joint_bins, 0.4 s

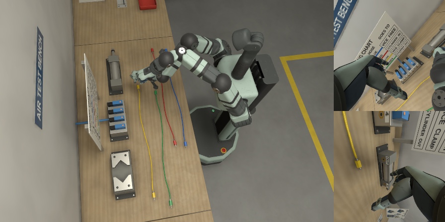R joints 134 -7 29 88 62 -12 -28, 567 -201 131, -13 -68 -72, 98 0 -17, 60, tips 13 -10 103, 13 89 104, 5 37 63, -9 34 55. L joints 153 -13 42 53 59 -51 -20, 550 -7 384, -1 2 -100, -100 0 1, 60, tips 13 10 103, 13 -89 104, 5 -37 63, -8 -34 55. Torso joints 695. Base. Camera 620 645 1522, -12 -38 -92, -98 17 6

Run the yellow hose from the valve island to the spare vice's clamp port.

122 125 127 125 127 129 130 124 128 139 122 128 116 121 128 128 128 128 128 128 131 164 130 187 125 165 119 124 128 117 122 128 140 121 128 128 128 128 128 128 128 128 128 128
